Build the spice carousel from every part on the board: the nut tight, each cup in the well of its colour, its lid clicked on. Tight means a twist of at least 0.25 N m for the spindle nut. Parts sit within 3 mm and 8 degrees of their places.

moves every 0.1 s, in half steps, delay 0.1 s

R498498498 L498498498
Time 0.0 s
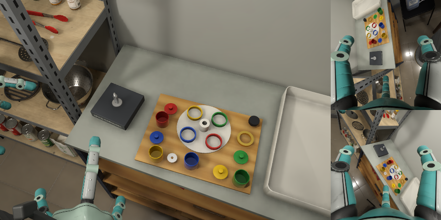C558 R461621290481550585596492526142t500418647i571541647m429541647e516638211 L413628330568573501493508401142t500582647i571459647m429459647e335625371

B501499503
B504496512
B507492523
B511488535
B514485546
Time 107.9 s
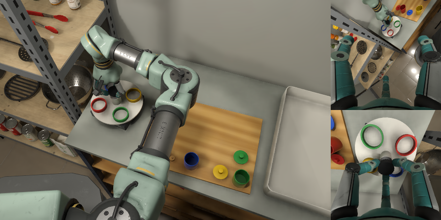C558 R448704397500600500427500569032t500476646i521512646m480512645e504644354 L384628347548573548564508424142t500582647i571459647m429459647e299625323

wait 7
R500502498500484500500t500510496i488493495m510493496
R501504496500466500500t500502499i497498499m503498499
R501506496500430500500t500499500i501500500m499501500
R503506496500396500500t500498500i502501500m499502500
R503504496500372500500t500497500i503501500m498502500
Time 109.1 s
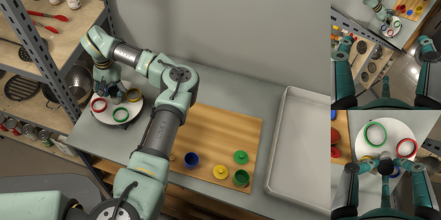C558 R448704397500600500414500551035t500474646i522513646m477512646e504643355 L384628347548573548564508424142t500582647i571459647m429459647e299625323

R502500498500360500500t500498500
R502496498500358500500
R501496496498356500500t500499500m499501500
R500496498500356502500t500498500i501501500m499501500
R500498498500354502500i501501501m498501501
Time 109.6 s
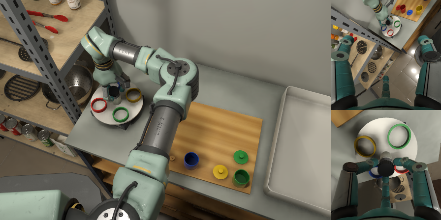C558 R448705397500600500409500459040t500472646i525514646m476513646e504638355 L384628347548573548564508424142t500582647i571459647m429459647e299625323

R502498498500354502500
R503498496500354500500m499501501
R503496496500356500500
R501496496500356500500
R500496498500356500500
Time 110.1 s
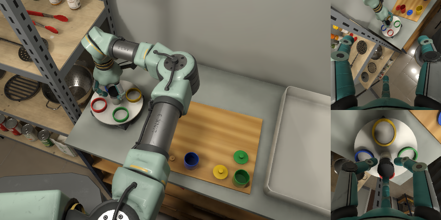C558 R448705397500600500484500401044t500470646i526515647m474515647e504632356 L384628347548573548564508424142t500582647i571459647m429459647e299625323

R500498498500354500500
R502498498500354500500
R502498498500354500500
R503498496500356502500
R503496496500356502500
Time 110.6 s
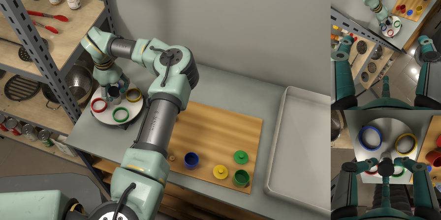C558 R448705397500600500574500433044t500470646i526515647m474515647e502628356 L384628347548573548564508424142t500582647i571459647m429459647e299625323

R500496498500356502500
R500498498500356500500
R500498498500354500500
R502498498500354500500
R502498498500354500500
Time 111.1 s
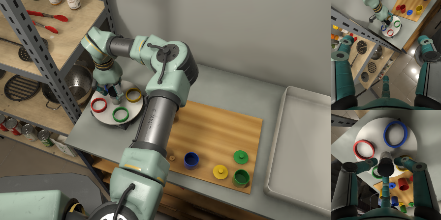C558 R448705397500600500597500525044t500470646i526515647m474515647e501625356 L384628347548573548564508424142t500582647i571459647m429459647e299625323

R503498496500356500500
R500496498500356502500
R501496496500356502500
R501496496500354500500
R503498496500362500500
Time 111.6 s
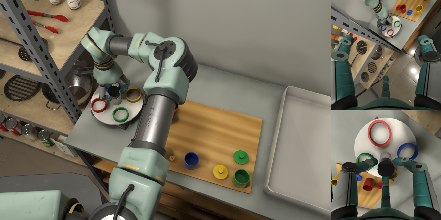C558 R448705397500600500532500595044t500470646i526515647m474515647e500622356 L384628347548573548564508424142t500582647i571459647m429459647e299625323

R502498498500398500500
hold
R502498498500476500500
hold
hold
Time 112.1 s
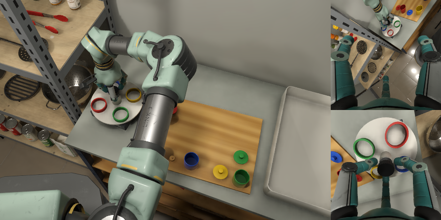C558 R448705397500600500478500598044t500470646i526515647m474515647e500620356 L384628347548573548564508424142t500582647i571459647m429459647e299625323

hold
R501494496500502500500t500503501i496498500m504497500
R501492496500506500500t500504501i495498500m505497500
R500492498500516500500t500504501i496498500
R500494498500530500500t500503499i496498499m505498499
R500496498500564500500t500507497i490494495m511494495
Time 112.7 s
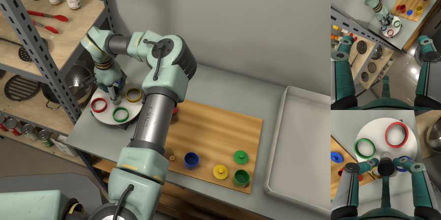C558 R448705397500600500480500598037t500474647i523513647m478513647e500620356 L384628347548573548564508424142t500582647i571459647m429459647e299625323

R501496496500600500500t500503499i498499499m502499499
R501496496502626500500t500501500m502498499
R501496496502640500500t500504499i494497498m506496498
R500496498502644500500t500509497i489494496m511492495
R500496498500644500500t500511496i486493494m514491494
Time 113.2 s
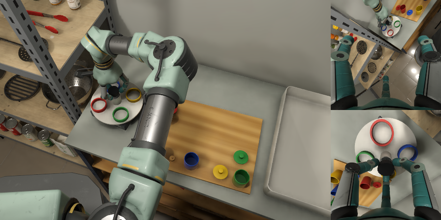C558 R448704397500600500543500590035t500474647i522512647m479513647e501621356 L384628347548573548564508424142t500582647i571459647m429459647e299625323

R500496498500644500500t500509497i487494495m512491495
R500496498500646500500t500508497i489495496m510493495
R500496498500646500500t500507497i491495496m509493496
R500496498500646500500t500506498i492496497m508494497
R500496498500646500500t500505498i493496497m507495497
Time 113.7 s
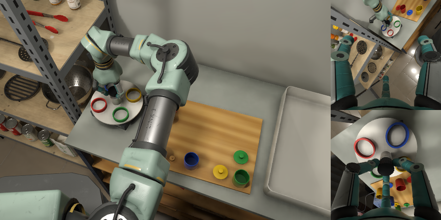C558 R448704397500600500599500514033t500475647i521512646m480513647e501624356 L384628347548573548564508424142t500582647i571459647m429459647e299625323

R500496498502646500500i493497498
R501496496500646498500e504526499
R500496498500644498500t500505498m506495497
R501496496500644500500t500504498i493497497
R502496498500646500500
